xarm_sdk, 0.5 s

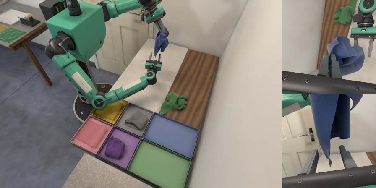R 562 145 231, -24 96 14, 97 24 0, 50. L 606 107 460, 57 0 -82, -82 0 -57, 4. Base. Camera 876 -777 1013, -26 56 -79, 91 42 0
right.set_servo_cartesian([561.9, 144.8, 230.9, -2.0, -81.8, -73.9])
right.set_gripper_position(390)
left.set_servo_cartesian([605.6, 107.0, 460.0, -145.0, 0.2, -90.0])
left.set_gripper_position(34)
base.move(0.0, 0.0, 0.0)

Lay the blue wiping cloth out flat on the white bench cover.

right.set_servo_cartesian([561.5, 144.6, 230.8, -2.0, -81.8, -73.9])
right.set_gripper_position(111)
left.set_servo_cartesian([605.6, 107.0, 460.1, -144.9, 0.2, -90.0])
left.set_gripper_position(44)
base.move(0.1, 0.2, 0.0)
